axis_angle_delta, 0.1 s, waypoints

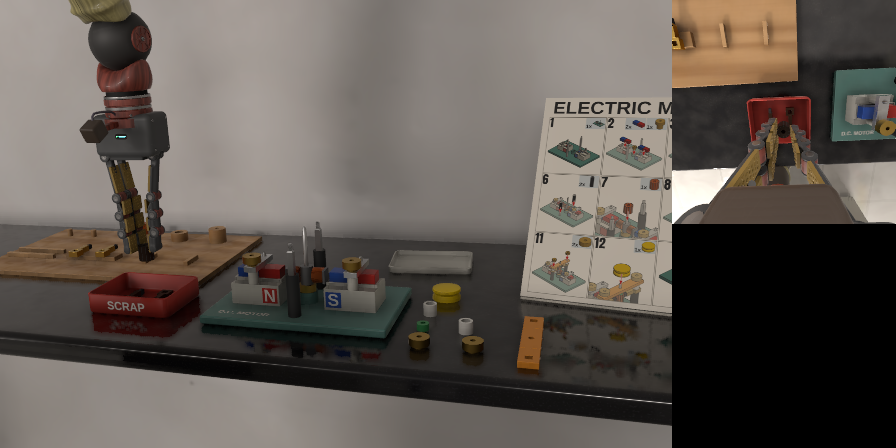R 491 -247 102, 0 0 -100, -28 -96 0, 19. Camera -516 -565 376, 97 4 -26, 3 -100 -5

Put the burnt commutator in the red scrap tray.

position: 0.1 0.6 -2.7; rotation: 0.13 -0.91 0.39 0.3; gripper: 1.6
